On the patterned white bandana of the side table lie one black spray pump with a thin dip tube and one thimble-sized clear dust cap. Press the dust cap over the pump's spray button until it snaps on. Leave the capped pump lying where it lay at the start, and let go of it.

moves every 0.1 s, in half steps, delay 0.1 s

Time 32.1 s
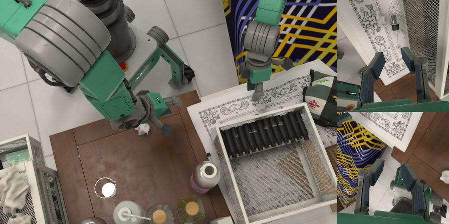C573 R499735327554579530432562461033e461608310 L560747343508595468521467408032e567653433

L499496502
hold
hold
hold
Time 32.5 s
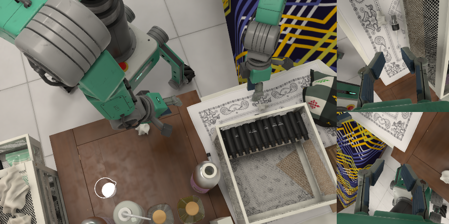C573 R499735327554579530432562461033e461608310 L560747343508595468521467408032e567653433

done
